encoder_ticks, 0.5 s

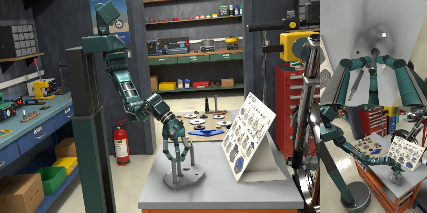R joints 60 52 64 25 -76 147, 440 -514 96, 10 -8 -99, -91 40 -13, 15, tips 0 -16 152, 14 8 152, -13 7 151. Torso joints 658. Base. Camera 605 -1796 633, -16 96 -24, 99 15 -9
2729,2640,2782,2335,1183,3715,15,0,-16,152,14,8,152,-13,7,151,658,0,0,2048

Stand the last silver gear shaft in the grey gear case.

2709,2677,2873,2323,1063,3764,34,0,-25,153,22,13,153,-22,13,152,658,0,0,2048
